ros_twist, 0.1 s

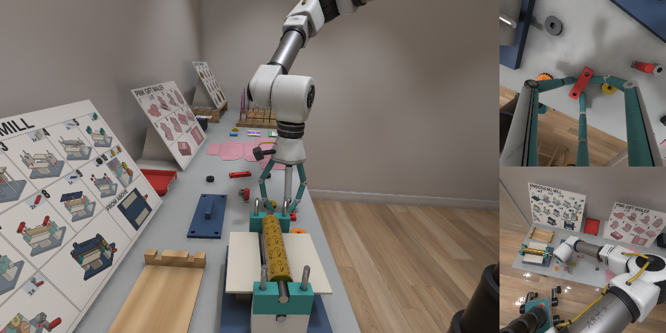R 346 -355 13, 0 0 -100, -36 -93 0, 34, tips 0 -23 199, 21 12 199, -20 12 199. Base. Camera 633 127 364, -34 -86 -38, -93 35 5

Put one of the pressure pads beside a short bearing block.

twist: {linear: {x: 0.000, y: 0.000, z: 0.000}, angular: {x: 0.00, y: 0.00, z: 0.00}}
gripper: {position: 0.025}
thumb: {thumb_x: 0.000, thumb_y: -0.058, thumb_z: 0.000}
index: {index_x: 0.033, index_y: 0.016, index_z: 0.000}
middle: {middle_x: -0.033, middle_y: 0.014, middle_z: 0.000}
cmd_vel: {linear: {x: 0.000, y: 0.000}, angular: {z: 0.00}}
